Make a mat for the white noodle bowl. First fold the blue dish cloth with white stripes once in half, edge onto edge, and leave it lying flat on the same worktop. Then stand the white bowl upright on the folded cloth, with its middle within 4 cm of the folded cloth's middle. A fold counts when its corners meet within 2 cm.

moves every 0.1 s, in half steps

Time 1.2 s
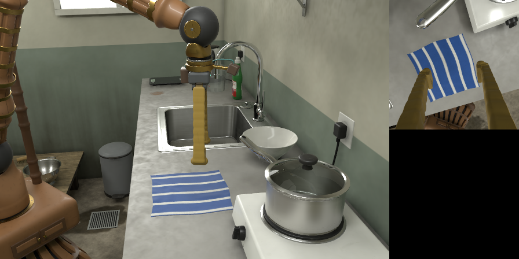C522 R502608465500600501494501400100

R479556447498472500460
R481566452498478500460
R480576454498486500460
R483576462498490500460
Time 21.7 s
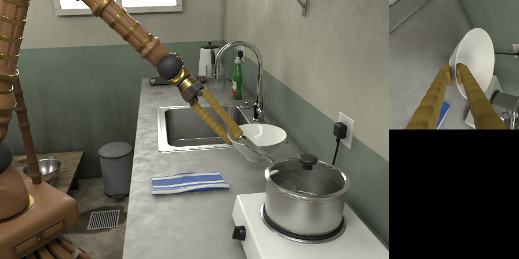C522 R530621520565568466560427469008

R424500472500502500500
R416498468
R413498467
R411498467
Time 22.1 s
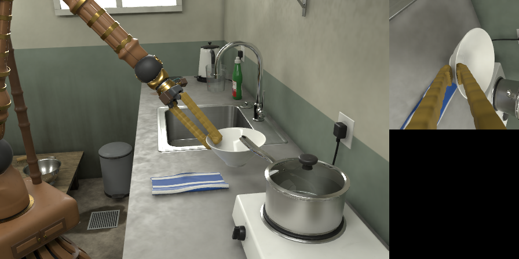C522 R514621513565568467560427468008

R411498467
R411500465
R413500467500500502500
R416498468
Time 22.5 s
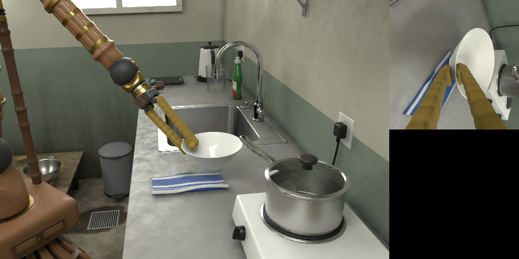C522 R495622506565569467561428468008

R422498471498502500500
R431500475
R443504479
R456512484
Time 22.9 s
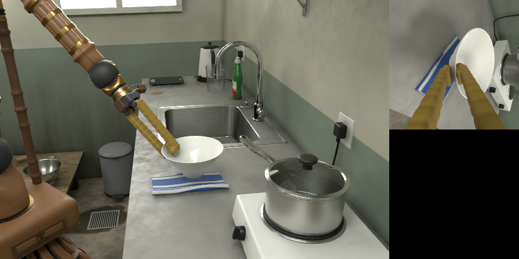C522 R478623500564569467561428468008

R468518488
R483522493
R494524497
R500518500
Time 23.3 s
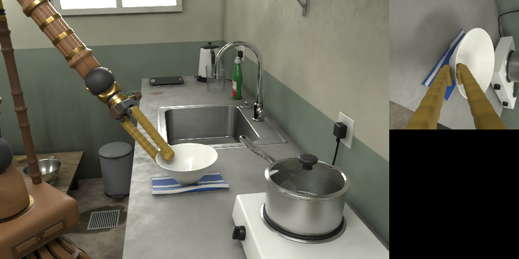C522 R475629498564569466561428468008

R500512502
R500508502
R500506502
R500502500
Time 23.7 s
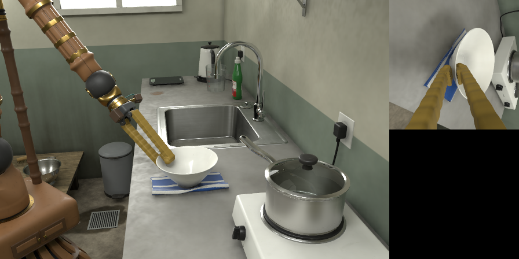C522 R475631498564569466561427468008

hold
hold
R500500500500500500500
R500502500502500502532
hold
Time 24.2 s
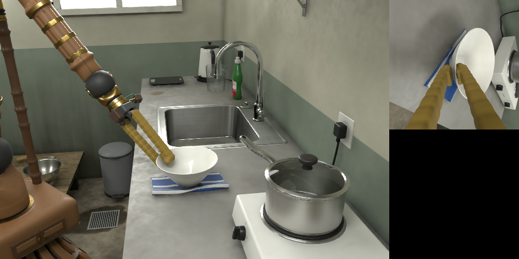C522 R475631498564569466561428468008

hold
hold
hold
hold
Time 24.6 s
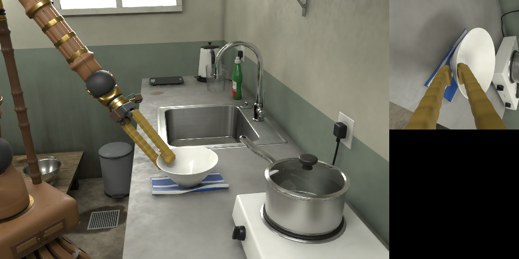C522 R475631498563570467562428467014

hold
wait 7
R500500500
hold
hold
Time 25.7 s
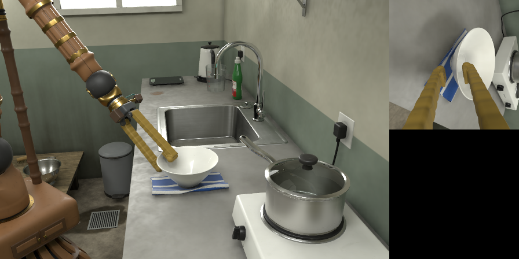C522 R475631498564570467562428467040

R491488504
R482474509
R475464514
R471460515
